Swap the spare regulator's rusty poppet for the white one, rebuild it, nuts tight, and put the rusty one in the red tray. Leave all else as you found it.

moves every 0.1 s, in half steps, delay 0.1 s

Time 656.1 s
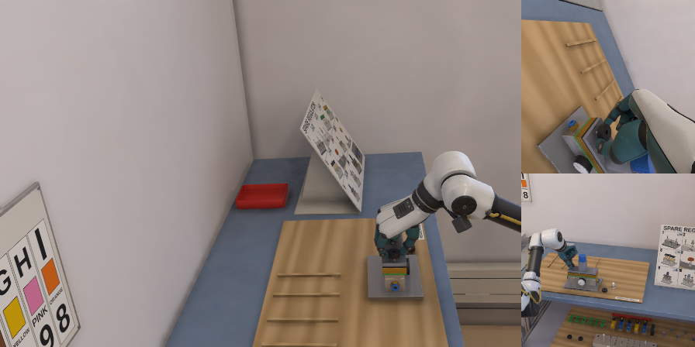C523 R552665518496593537401500488011t515528624i515564625m506544573r490540565l479539558e647653493

R502486499i502485495m500500497r500500497l501501497
R502484499i503484495m500500497r500500497l501500497
R500482497m500500497r500500497l500500498
R502484499t501513496i502487496m500500497r500500497l500500498
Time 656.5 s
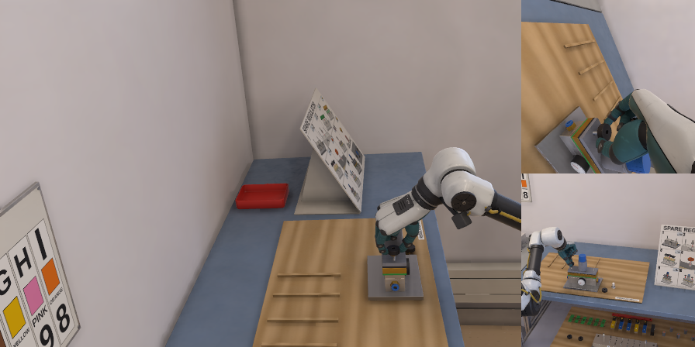C523 R552663518496593537401500488011t515529624i516564625m506544569r490540561l479539555e646653493

Rt500508498i500492498m500500497r500500497l500500498
Rt500506499i500494499m500500497l500501498
Rm500500497r500501498
Ri501493498m500500497l500501499
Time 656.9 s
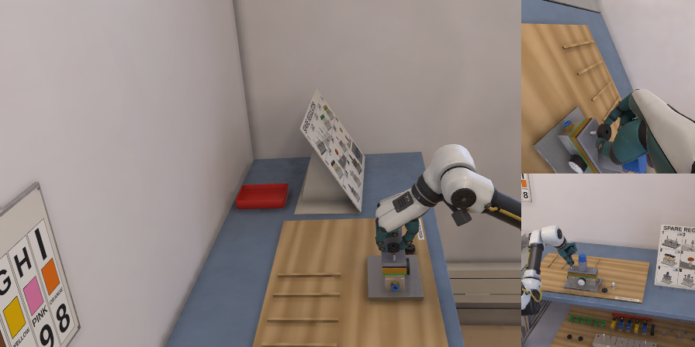C523 R552662518496593537401500488012t515528624i515565625m507544566r490540558l479540552e646653493

R500492497m500501498l500501499
R500484497r499501499
R497482482
R489486458
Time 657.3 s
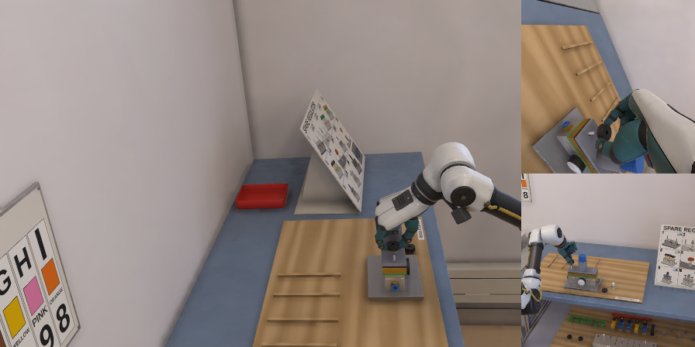C523 R551660516496593536401500488012t515528624i515565625m507545564r490541557l478541551e645652492

R481504434
R474530425
R478562437
R489588466
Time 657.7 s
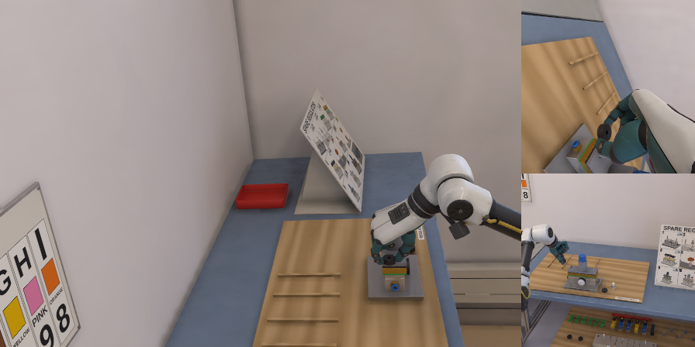C523 R546666504496593537401501488012t515528624i515565625m507545564r490541557l478541551e643651478

R500596490t500508498i501492498r500501500
R503586500t500510498i502491498r500502499
R502564499t500512497i502489497m500500499l500501500
R503546498i502488497
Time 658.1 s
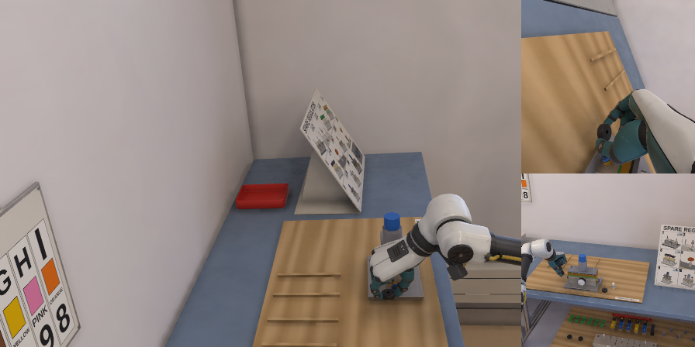C523 R546684503496593537401501488011t515529624i516565625m507545563r490543556l478541551e648654478

R503526498t500509497i501490497
R503508498t500506498i501493498
R502498499
Rm500500501
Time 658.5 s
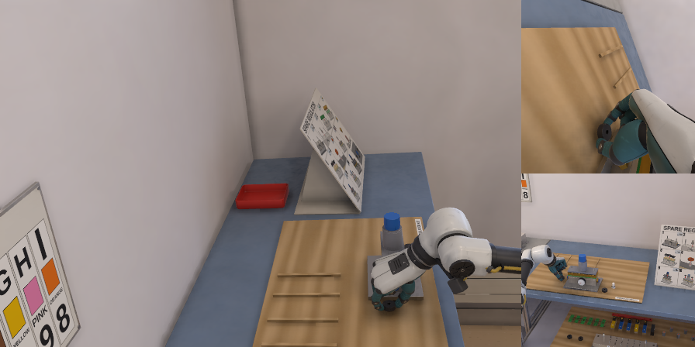C523 R546688503496593537401500488012t515528624i516565625m507545563r490543556l478542551e649654478

hold
hold
Rt500505499i500495499
Rt500502500i500498500
Rt500499500i500501500
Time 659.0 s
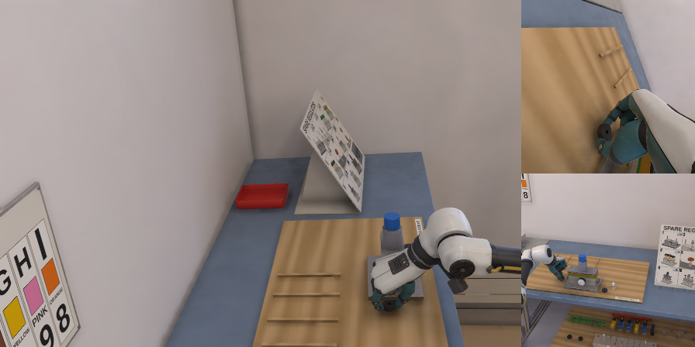C523 R546688503496593537401500488013t515528624i515565625m507545563r490543556l478542551e649654478

Rt500497500i500503500
Rt500495500i500505500
Rt500492500i500508500m500499504r500498503l500498503
Rt500494500i500506500m500500506r500499503l500499503
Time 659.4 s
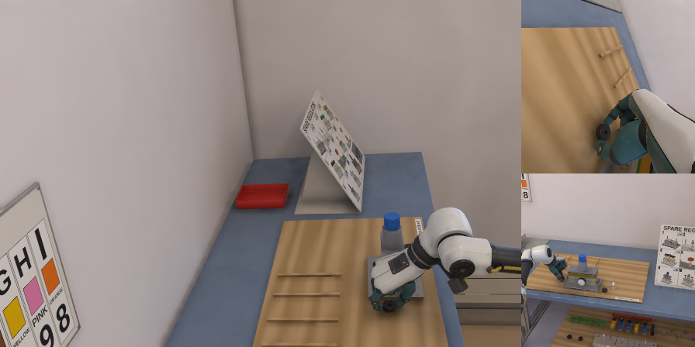C523 R546687503496593537401500488020t515523624i515571625m507544564r490543557l478542552e649654478

Rt500497500m500500506r500498506l500499504
Rm500500506r500500504
Rm500499505r500500504l501498504
R502492499r500500502
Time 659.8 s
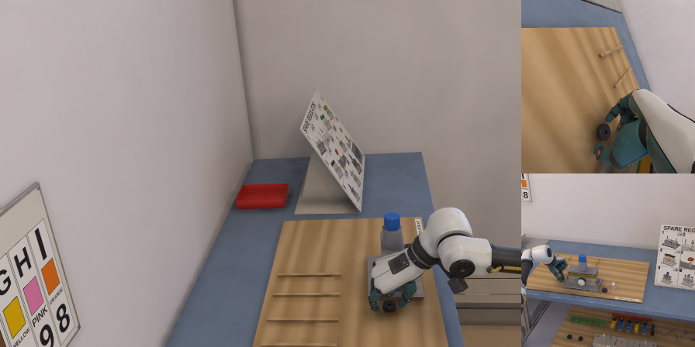C523 R546687503496593537401500488025t515519624i515574625m507544573r490541563l478540556e649654478

R502470499r500500502l501499503
R502440499r500500502
R500412500
R502400503t500498500i500501500r500499501
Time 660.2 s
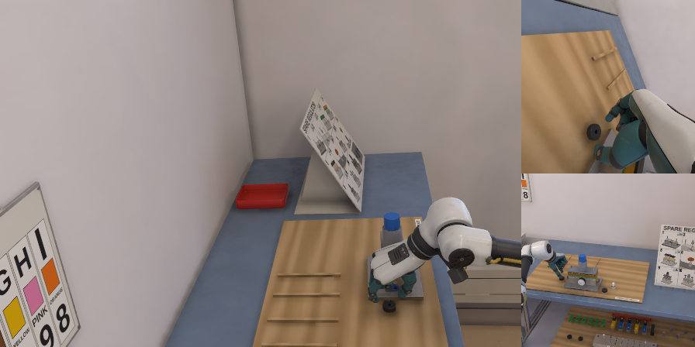C523 R546678503495593537401500488024t515519624i515574625m507543574r490541565l479539559e647653478

R505398514494504499500
R511402524487508500500t500496500i500504500
R515410536479514498500
R518418544473518498500t501495500i500505500
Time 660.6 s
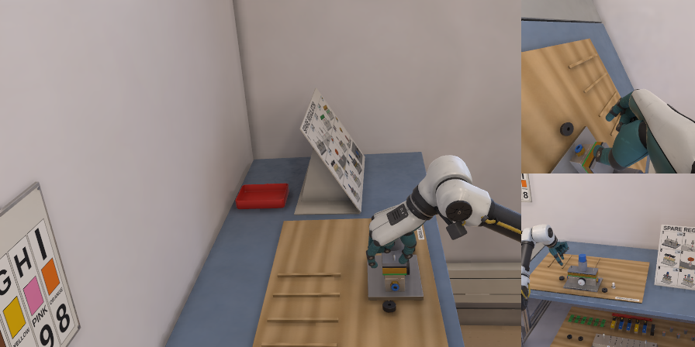C523 R548659507497596529400499493029t515516624i515577625m507543574r490540566l479539559e640650484

R518424554469520498500
R518434561470520500500t500497500i500503500
R519454576473518500500
R518472584477516500500
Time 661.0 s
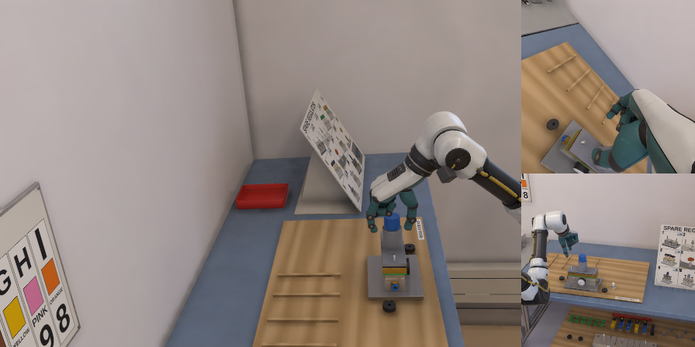C523 R551646519500600509400499507035t515512624i515581625m507543574r490540566l479539559e638645506

R516488578483512500500
R512498559488510501500
R507502530
hold
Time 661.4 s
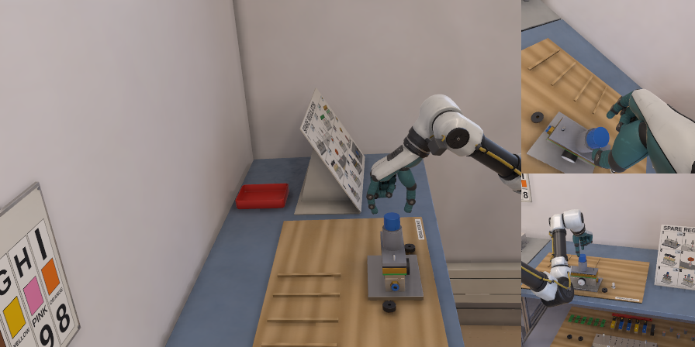C523 R554646532500600500401500514035t515512624i515581625m507543574r490540566l479539559e645640525

R500498497500500500500
hold
hold
Rt500497501i501504501m499500505
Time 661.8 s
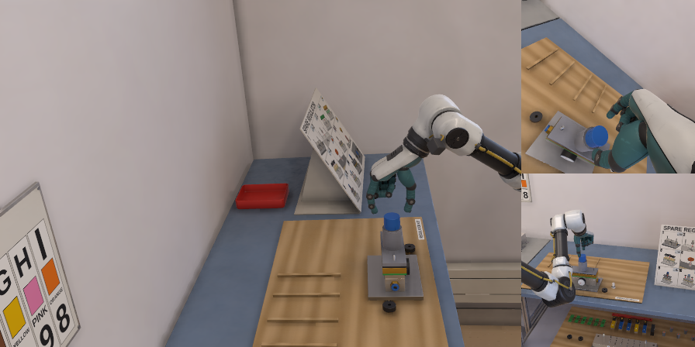C523 R554646532500600500401500514035t515512624i515581625m507543574r490540566l479539559e645640525

Rt500490501i503512501m499505522
Rt500482500i505517500m498528543
Rt500480498i506517498m499552543
Rt500485498i506513498m500551526
